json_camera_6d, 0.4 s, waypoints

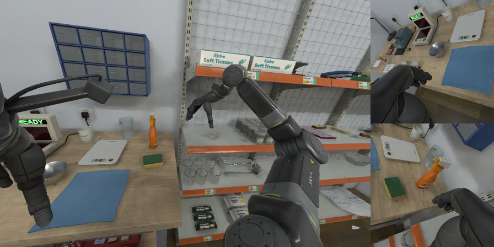R 61 -9 536, -8 92 39, -80 -29 52, 96, tips 15 -12 123, 21 106 124, 4 106 125, -13 107 122, -28 104 102. L -240 110 199, -8 92 39, 80 29 -52, 96, tips 15 12 123, 21 -106 124, 4 -106 125, -13 -107 122, -28 -104 102. Camera 453, 8 -92 -39
{"right": {"position": [0.061, -0.009, 0.536], "rotation": [-0.594, 0.272, -0.757, -0.801, -0.289, 0.525], "gripper": 0.096, "thumb": [0.015, -0.012, 0.123], "index": [0.021, 0.106, 0.124], "middle": [0.004, 0.106, 0.125], "ring": [-0.013, 0.107, 0.122], "little": [-0.028, 0.104, 0.102]}, "left": {"position": [-0.240, 0.110, 0.199], "rotation": [0.593, -0.268, 0.759, 0.801, 0.293, -0.522], "gripper": 0.096, "thumb": [0.015, 0.012, 0.123], "index": [0.021, -0.106, 0.124], "middle": [0.004, -0.106, 0.125], "ring": [-0.013, -0.107, 0.122], "little": [-0.028, -0.104, 0.102]}}

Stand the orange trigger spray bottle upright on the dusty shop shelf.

{"right": {"position": [0.053, -0.005, 0.541], "rotation": [-0.639, 0.223, -0.736, -0.758, -0.343, 0.554], "gripper": 0.096, "thumb": [0.015, -0.012, 0.123], "index": [0.021, 0.106, 0.124], "middle": [0.004, 0.106, 0.125], "ring": [-0.013, 0.107, 0.122], "little": [-0.028, 0.104, 0.102]}, "left": {"position": [-0.241, 0.111, 0.200], "rotation": [0.593, -0.268, 0.760, 0.801, 0.290, -0.523], "gripper": 0.096, "thumb": [0.015, 0.012, 0.123], "index": [0.021, -0.106, 0.124], "middle": [0.004, -0.106, 0.125], "ring": [-0.013, -0.107, 0.122], "little": [-0.028, -0.104, 0.102]}}
